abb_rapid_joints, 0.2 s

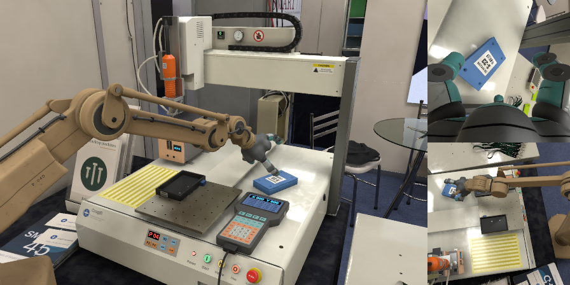R joints -25 63 112 -10 42 72, 850 364 121, 72 22 -66, 57 -73 38, 116, tips 0 -68 120, 59 34 120, -59 34 120. Torso joints 178. Camera 324 -603 595, 30 88 -36, 95 -33 -1
MoveAbsJ [-25.4,62.7,112.3,-9.6,41.8,72.2], vmax, fine, tool0;
g_MoveTo 115.6;
Set_thumb [0.0,-68.4,119.9];
Set_index [58.5,33.8,119.9];
Set_middle [-59.4,34.3,119.9];
Set_torso [178.0];

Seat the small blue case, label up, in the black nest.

MoveAbsJ [-25.1,68.3,109.9,-9.7,41.6,72.8], vmax, fine, tool0;
g_MoveTo 116.1;
Set_thumb [0.0,-68.3,119.8];
Set_index [58.4,33.4,119.8];
Set_middle [-59.7,34.7,119.9];
